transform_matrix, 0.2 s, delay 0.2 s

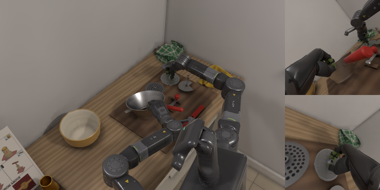R 529 -672 27, 0 0 -100, 74 -68 0, 16, tips 15 32 124, 24 64 125, 7 61 125, -10 40 66, -21 39 60. L 442 -315 132, 54 -38 -76, -60 46 -66, 0, tips 17 -43 123, 22 -56 126, 4 -55 125, -13 -58 121, -27 -52 109. Base. Camera 60 468 1125, 35 -60 -72, -86 -51 0
right matrix: 0.676 0.737 0.000 0.529 0.737 -0.676 0.001 -0.672 0.001 0.000 -1.000 0.027; gripper: 0.016; thumb: 0.015 0.032 0.124; index: 0.024 0.064 0.125; middle: 0.007 0.061 0.125; ring: -0.010 0.040 0.066; little: -0.021 0.039 0.060
left matrix: -0.591 -0.602 0.538 0.442 -0.807 0.457 -0.375 -0.315 -0.020 -0.655 -0.755 0.132; gripper: 0.000; thumb: 0.017 -0.043 0.123; index: 0.022 -0.056 0.126; middle: 0.004 -0.055 0.125; ring: -0.013 -0.058 0.121; little: -0.027 -0.052 0.109
base: 0.000 0.000 0.000

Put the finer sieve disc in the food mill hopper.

right matrix: 0.676 0.737 0.000 0.529 0.737 -0.676 0.001 -0.672 0.001 0.000 -1.000 0.026; gripper: 0.010; thumb: 0.015 0.033 0.125; index: 0.024 0.058 0.125; middle: 0.007 0.059 0.126; ring: -0.010 0.040 0.065
left matrix: -0.538 -0.471 0.699 0.481 -0.841 0.354 -0.409 -0.273 -0.055 -0.808 -0.587 0.199; thumb: 0.018 -0.072 0.107; index: 0.020 -0.034 0.115; middle: 0.005 -0.046 0.121; ring: -0.012 -0.054 0.120; little: -0.027 -0.051 0.109
